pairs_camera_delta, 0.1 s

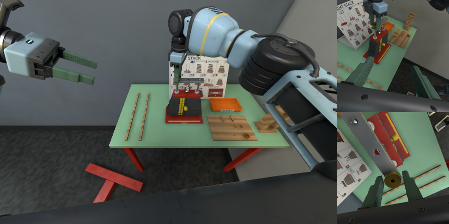R 45 -170 544, 0 66 75, -31 71 -63, 37. L -212 -111 305, 80 16 58, 31 72 -62, 74. Base. Head -7 49. Camera 587, 0 -66 -75

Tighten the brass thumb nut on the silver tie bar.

R: position x=+0 y=-1 z=-1 rotation rx=+0.0 ry=-18.1 rz=-20.7 | L: position x=+0 y=+0 z=+0 | base forward=+0 left=+0 turn_left=+0.0
